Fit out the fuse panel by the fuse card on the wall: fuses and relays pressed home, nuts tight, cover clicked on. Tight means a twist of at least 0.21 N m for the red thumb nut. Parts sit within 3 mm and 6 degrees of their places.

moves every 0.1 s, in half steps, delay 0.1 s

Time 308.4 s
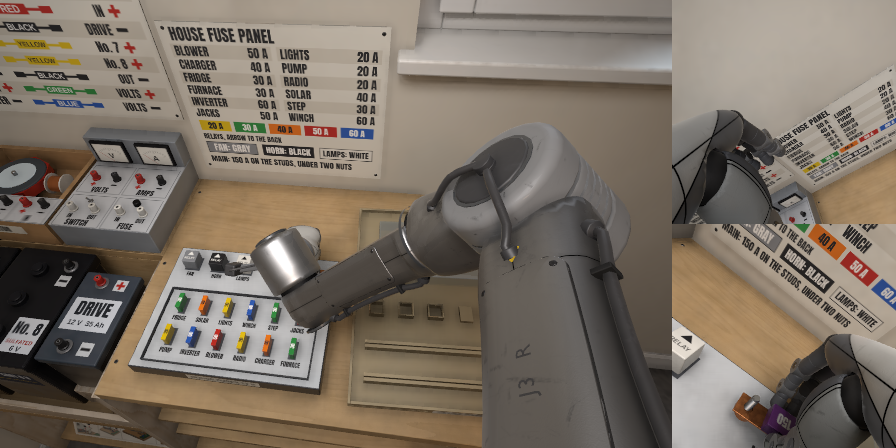C549 R477665360502600504510496599022t516533633i525571635m507571635r489546560e535558299 L439524359500600500497500400104t509510633i525388635m507387635r489387631e369519300

R500478498t499497500i500503500m500503500
R500464498t499493500i500506500m500506500r500499504e499470502
R500454498r500497507
R500450498t499495500i500503500r500497507
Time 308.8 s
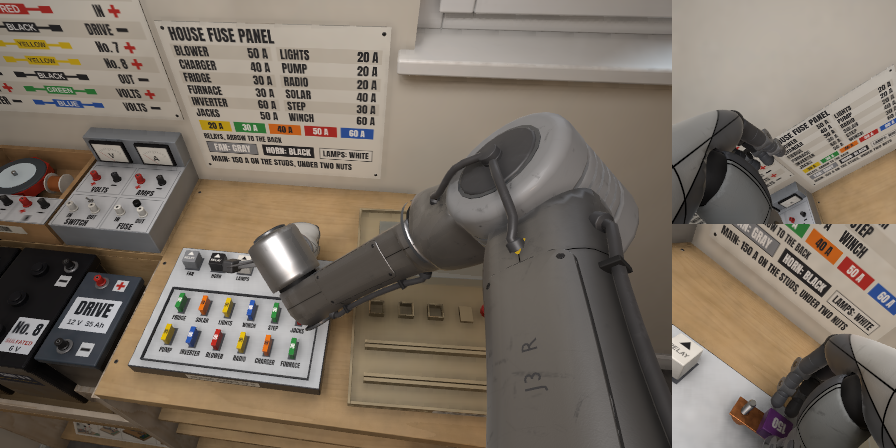C549 R477662360502600504510496599028t515529633i526574635m507574635r489546561e536555299 L439524359500600500497500400104t509510633i525388635m507387635r489387631e369519300

R501454498t500497501m500501501r500499506
R501470498500500498500r500500504
Rr500500503
R500498498
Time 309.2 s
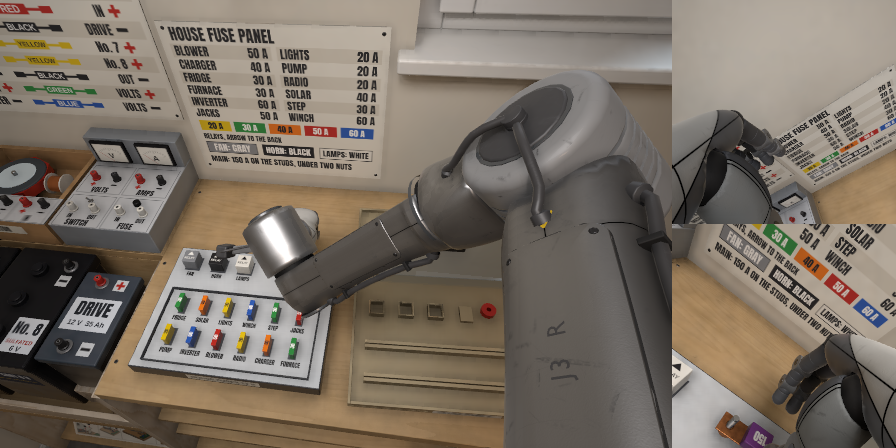C549 R477653360502600504510496599037t514524634i526577635m507578635r489544569e537548299 L439524359500600500497500400104t509510633i525388635m507387635r489387631e369519300

hold
hold
Rt499496501i499505502m500496497
Rt498486502i497517503m499481485
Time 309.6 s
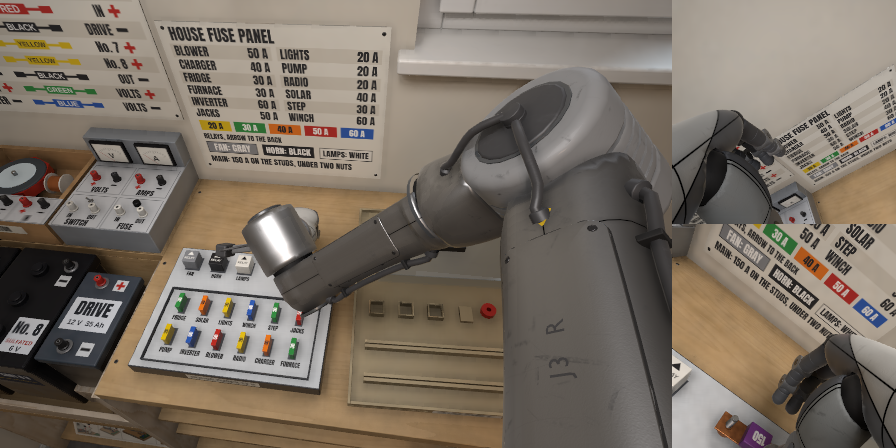C549 R477653360502600504510496599038t514524634i526578635m507577636r489543571e537548299 L439524359500600500497500400104t509510633i525388635m507387635r489387631e369519300

Rt496475500i495523501m499471465
Rt496474498i495527497m500476455
Rt497479497i494519496m501489462
Rm501497483
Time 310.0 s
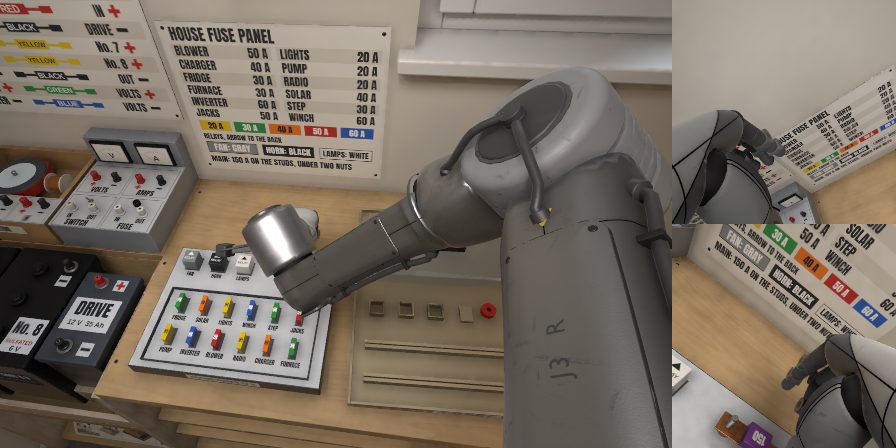C549 R477653360502600504510496599062t510498635i520606636m506547594r489543571e537548299 L439524359500600500497500400104t509510633i525388635m507387635r489387631e369519300

Rm500499494
Ri499501500m500500497
Rm500501497
hold
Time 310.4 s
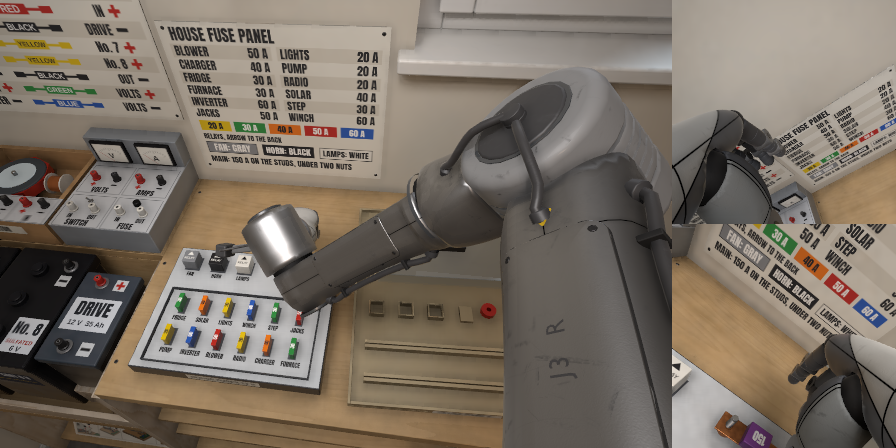C549 R477653360502600504510496599074t509490633i517613634m506546581r489543571e537548299 L439524359500600500497500400104t509510633i525388635m507387635r489387631e369519300

hold
R513496495498502500500t500502501i499498501
R529494491496502501500t501504501i500498501e517490496
R554494486495502503500t501505501i500496501
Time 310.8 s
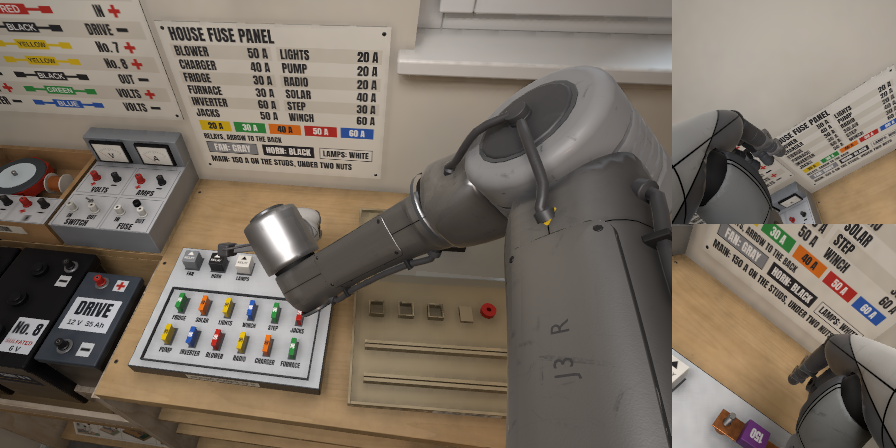C549 R479653360502600503511497599072t509490633i516611635m507547580r489543571e538547299 L439524359500600500497500400104t509510633i525388635m507387635r489387631e369519300

R576494483494504501500t501505501i500494501e553484480
R591496477496506501500t501507500i500496500
R597496475498506500500t501507500i500499499e568490468
R603498476498506500500i500499498
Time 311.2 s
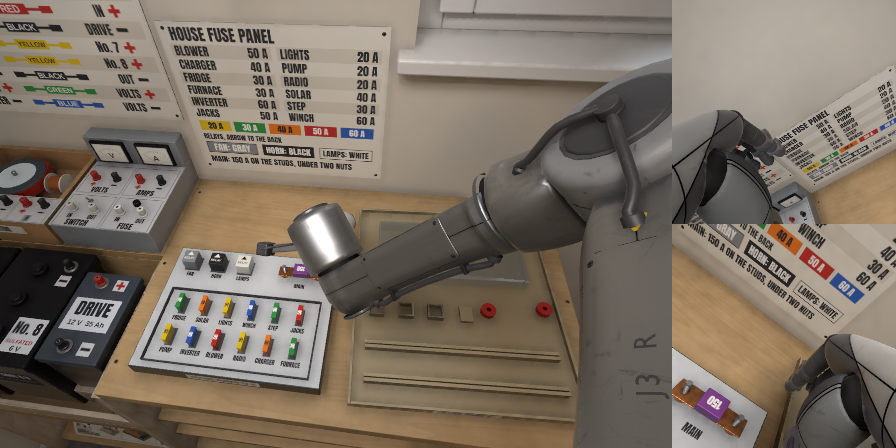C549 R495652356501600500514500599059t510499635i516601637m507547580r489543571e549544295 L439524359500600500497500400104t509510633i525388635m507387635r489387631e369520300

R604500478498506500500t501504499i500498498
R607502475500506500500t501507500i500497498
R609504473500506500500t502509500i500496499
R605506475500506500500t502510500i500493500
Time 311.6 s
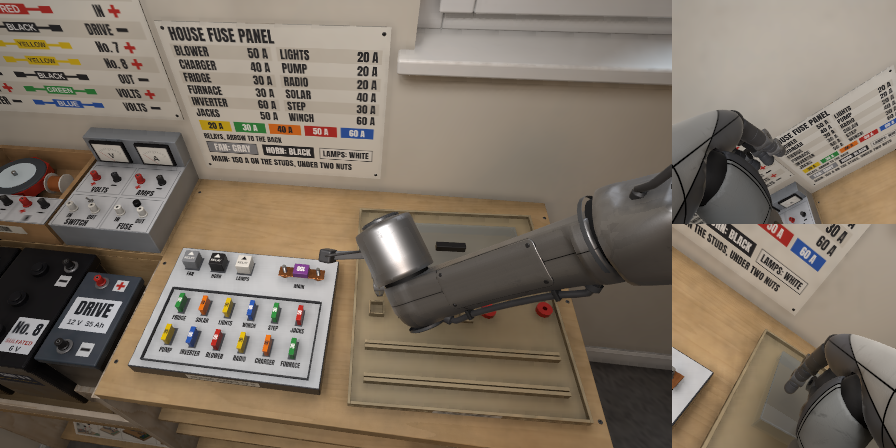C549 R518652351501600500518500598051t511506634i516598635m507547580r489543571e566543285 L439524359500600500497500400104t509510633i525388635m507387635r489387631e369520300

R602506478500506500500t502509500i500490500
R596506478500506500500t502508500i500489500
R592506479t501503500i500489500
R585506478500504498500t500502500i499495500e534500463
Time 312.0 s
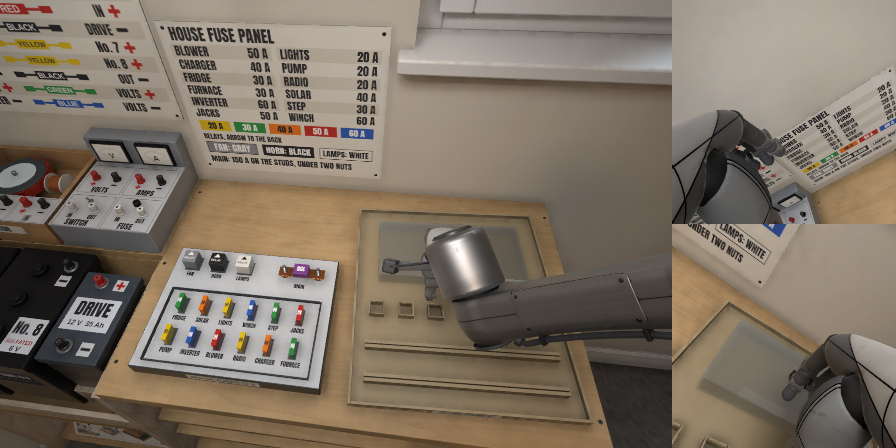C549 R539654347500600500522500598034t513516634i517586635m507547580r489543571e579544273 L440524359500600500497500400104t509510633i525388635m507387635r489387631e369520300

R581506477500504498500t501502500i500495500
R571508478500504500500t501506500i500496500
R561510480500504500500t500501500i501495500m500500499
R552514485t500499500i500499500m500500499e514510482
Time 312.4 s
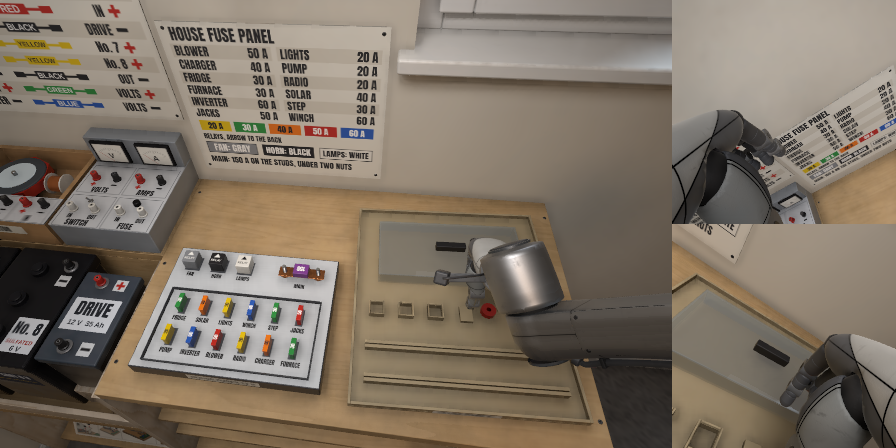C549 R556656342501600499524501597027t514520634i516580635m507547580r489543571e587545264 L439524359500600500497500400104t509510633i525388635m507387635r489387631e369520300

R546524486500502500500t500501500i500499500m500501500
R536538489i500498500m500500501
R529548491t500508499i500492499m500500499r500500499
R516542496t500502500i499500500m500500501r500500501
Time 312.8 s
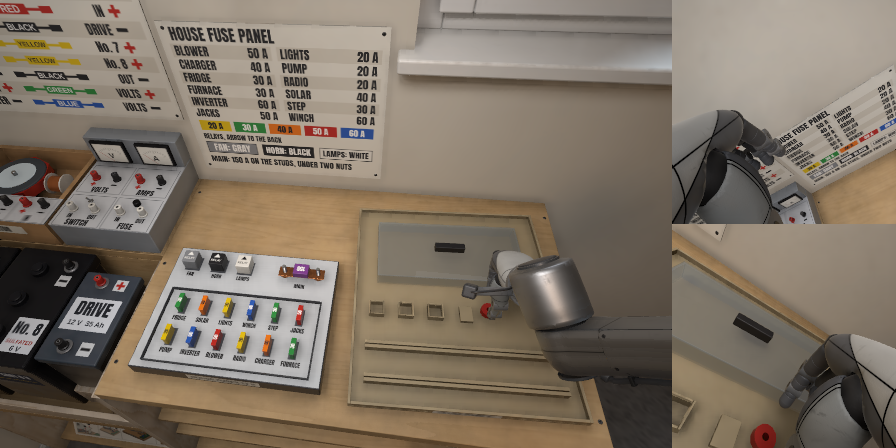C549 R565663340501600499526501597025t514521634i517578636m507547580r489543571e590548260 L439524359500600500497500400104t509510633i525388635m507387635r489387631e369520300

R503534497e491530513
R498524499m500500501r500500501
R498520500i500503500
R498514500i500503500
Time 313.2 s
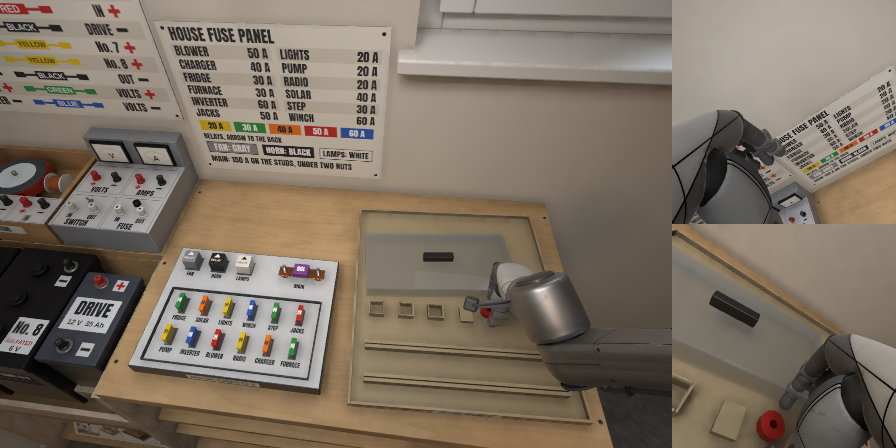C549 R567670340501600499526501597023t514523634i516577635m507547581r489543572e590554260 L439524359500600500497500400104t509510633i525388635m507387635r489387631e369520300

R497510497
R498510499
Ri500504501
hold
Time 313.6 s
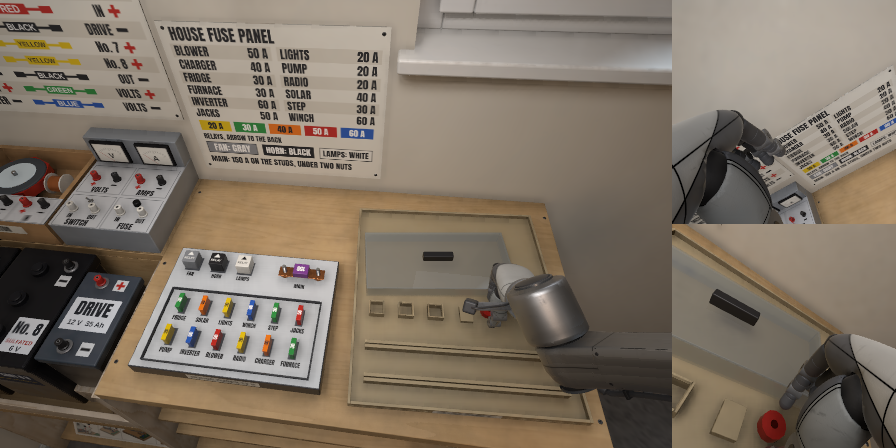C549 R567671340501600501526499597023t514522634i516577635m507547580r489543572e590556260 L439524358500600500497500400104t509510633i525388635m507387635r489387631e369520300

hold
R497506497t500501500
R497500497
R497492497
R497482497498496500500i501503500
